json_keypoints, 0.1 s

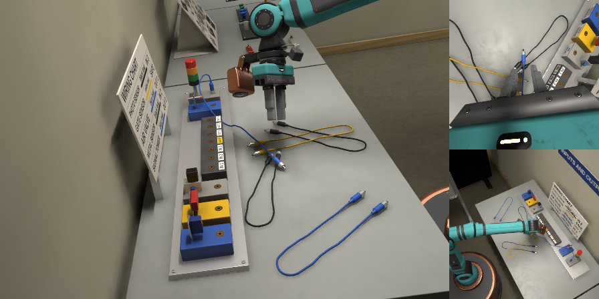R 594 -221 119, 21 42 -88, 83 41 39, 28. Camera 1005 703 627, -24 -83 -50, -93 35 -14
{"arm": {"points": [569.4, -271.6, 224.6, 574.2, -230.6, 109.4, 614.0, -211.2, 127.9]}}

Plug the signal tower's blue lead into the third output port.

{"arm": {"points": [592.5, -258.8, 213.2, 583.5, -217.6, 98.3, 627.2, -201.8, 110.6]}}
